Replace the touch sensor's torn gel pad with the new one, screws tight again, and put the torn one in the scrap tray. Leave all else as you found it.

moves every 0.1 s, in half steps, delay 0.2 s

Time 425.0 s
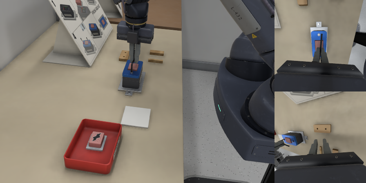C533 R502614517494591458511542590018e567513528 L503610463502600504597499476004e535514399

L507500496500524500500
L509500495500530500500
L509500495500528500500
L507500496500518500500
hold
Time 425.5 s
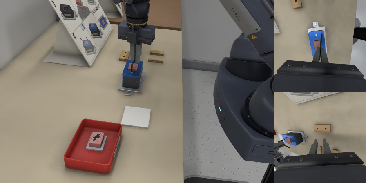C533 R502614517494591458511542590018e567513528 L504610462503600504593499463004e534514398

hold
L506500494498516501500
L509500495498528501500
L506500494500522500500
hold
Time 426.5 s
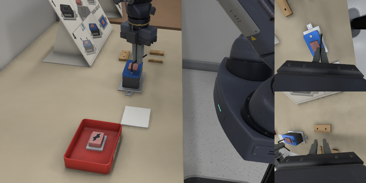C533 R502614517494591458511542590018e567513528 L506610461504600503581499442004e533514396

hold
hold
L506502494498516501500
L508502493498528501500
L508500493498524501500
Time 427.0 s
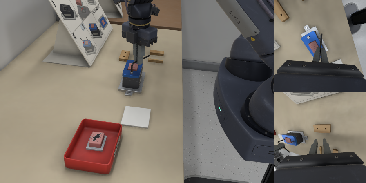C533 R502614517494591458511542590018e567513528 L507610461504600503576499434004e533515395

L504500495
hold
hold
L506500494500516500500
L507500491500530500500
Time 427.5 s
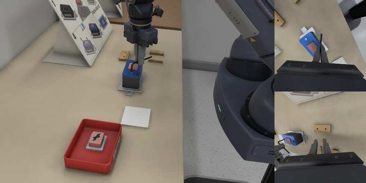C533 R502614517495591458511542590018e567513528 L508610460504600502567499425004e532515394

L505500492500524500500
L504500495
hold
hold
L505500492498518501500
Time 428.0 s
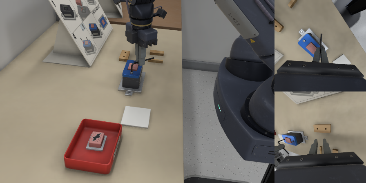C533 R502614517494591458511542590018e567513528 L508610459505600502557499418004e532515393

L508500490499530503500
L507500491501526502500
L504500495500512500500
hold
hold
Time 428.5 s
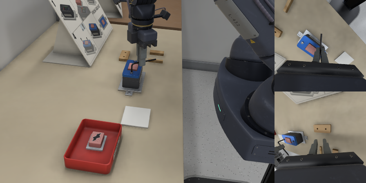C533 R502614517495591458511542590018e567513528 L509610458504600502545500411004e532515392

L502500499498498501500
L502500499498492501500
L503500501500490500500
L501498502500492500500
L501496502500494500500
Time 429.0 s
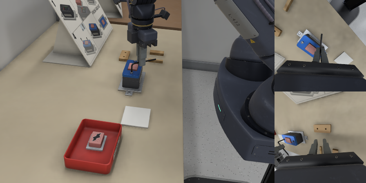C533 R502614517494591458511542590018e567513528 L509610458504600501548499412004e532515392

L500494500500494500500
hold
hold
L502496499
hold
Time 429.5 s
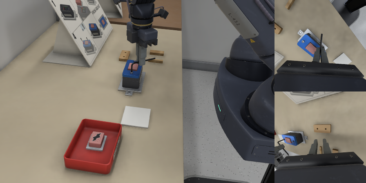C533 R502614517494591458511542590018e567513528 L509609458505600501552498415004e532515393

hold
L502494499
L502492499
L502490499502498499500
L501492497
L501492497500498500500
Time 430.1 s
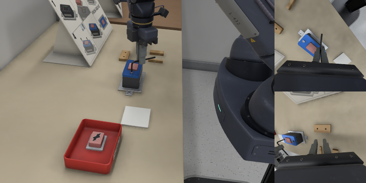C533 R502614517494591458511542590018e567513528 L509608459504600501552499415004e532515393

L501494497
hold
L502498496
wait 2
L503494498501494502500
L503488498500488500500
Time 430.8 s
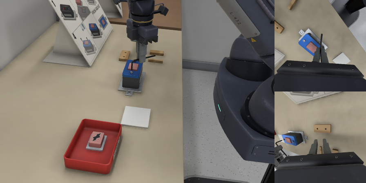C533 R502614517495591458511542590018e567513528 L509607458505600501554499416004e533514392

L504482495500480500500
L506478494501474497500
L510480494503470494500
L512482493504466491500
L512486493504464486500
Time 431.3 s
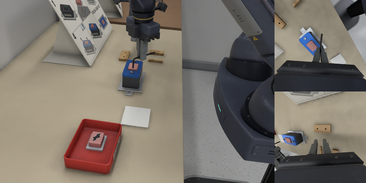C533 R502614517494591458511542590018e567513528 L509604458505600502564499424004e535512391

L513488495505466485500
L511490496505466485500
L511492496505466485500
L511492496504466484500
L511492496506466483500
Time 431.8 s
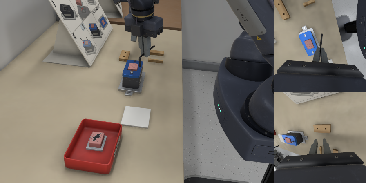C533 R502614517495591458511542590018e567513528 L512601457514599509585493447004e536510388

L512492497506466483500
L512492497507466484500
R503494494497500499500 L511492498507468484500
R505488488496500500500 L510492497506466483500
R505482481494500501500 L510492497506466483500
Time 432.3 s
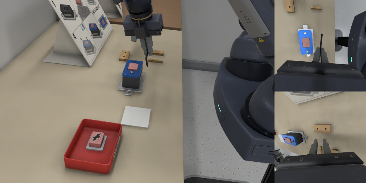C533 R502614517495591458511542590018e567513528 L515599457525595520595481475004e536510383

R508476474491500501503 L510492497505466485500
R509470469488500500500 L510492497505468485500
R508466467487500501500 L510492497507468484500
R507464465485500502500 L510492497506466483500
R506466464485500502500 L511492498506466483500
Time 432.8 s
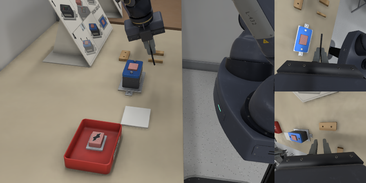C533 R503610512494587452511549587018e569512528 L517597457530589533594467503004e537509378

R508470463485500502500 L509492499507466484500
R509472460485500502500 L509492499507466484500
R510474462485500502500 L508492498506466483500
R511476463485500502500 L508490498506468483500
R511480463485500502500 L508492498505468485500
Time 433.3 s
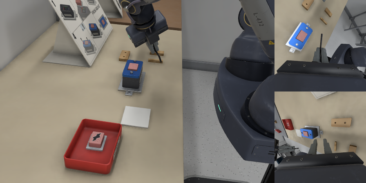C533 R505602502493580440510560579021e573509527 L519595457530582548583452529004e539508372

R512482461483500503500 L508492498505466485500
R511484459483500503500 L507492496507466484500
R511486459485500502500 L505492497506466483500
R510488457485500502500 L505492497506468483500
R511488456485500502500 L508492498507466484500
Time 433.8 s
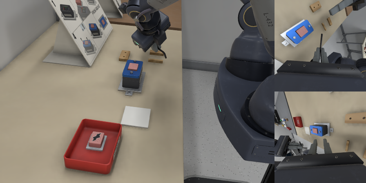C533 R508597492491570430509571570021e576509528 L520594456525575561562439549004e542506367

R512488458485500502500 L508492498505466485500
R512486458485500502500 L505492497505466485500
R512486461485500502500 L505492497507468484500
R512486461485500502500 L505492497507468484500
R512486461485500502500 L505492497505470485500
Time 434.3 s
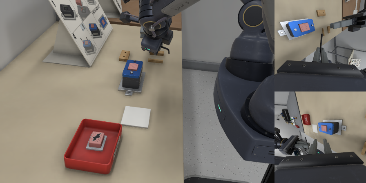C533 R510594481490560421508580559021e576509529 L521592456515569571535429561004e546504362

R512486461485500502500 L505492497505476488500
R512486461485500502500 L505496497504482491500
R512486461485500502500 L503496498501488495500
R511486459485500502500 L503498498501494497500
R511486459485500502500
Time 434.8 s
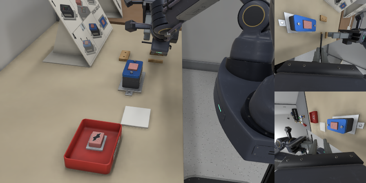C533 R512590471489548413506588548021e577509530 L522590455505564577510423563004e550503358

R509488464487500501500
R511490471489500502500 L502498499
R509492481492500502500
R508492486494500501500
hold
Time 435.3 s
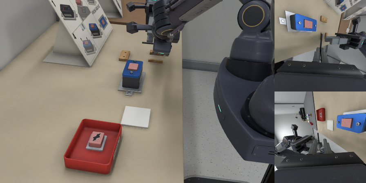C533 R515587462489537408505593537021e576511531 L522590455504564577507423563004e550503358

R501498497
hold
hold
hold
hold
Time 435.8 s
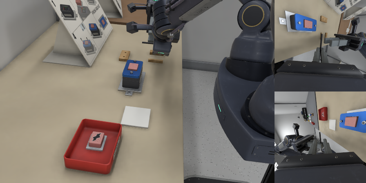C533 R515587460489535407505594534021e575511531 L522590455504564577508423563004e550503358

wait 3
R504500495
R503502489500500500497
R502504483
R499506479
R498508478500500500497
R498508478500500500496
R500504481
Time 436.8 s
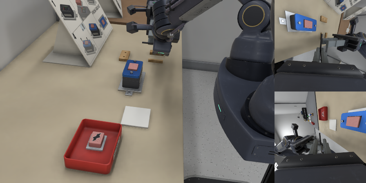C533 R515588457489535407505594534016e574512531 L522590455504564577508423563004e550503358

R502502487
hold
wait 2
R501500497
R501500495501500502486
hold
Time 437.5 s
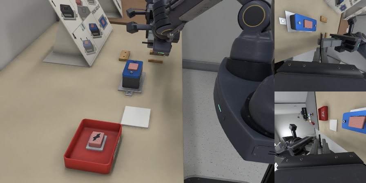C533 R515589453489534407505594534014e572513531 L522590455504564577508423563004e550503358

hold
hold
hold
hold
hold
